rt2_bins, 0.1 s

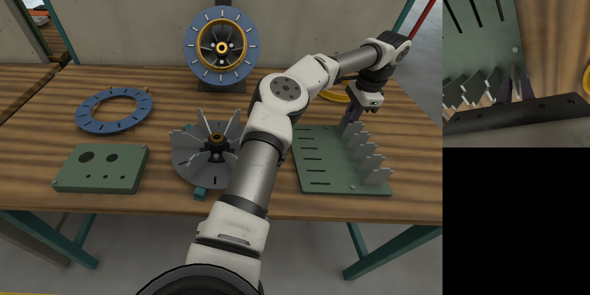R 651 -541 54, 0 0 -100, 96 -29 0, 18. Base. Camera 247 -21 500, 66 -18 -73, -26 -97 0

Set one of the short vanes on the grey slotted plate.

0 128 128 128 128 128 128 255 128 128 128
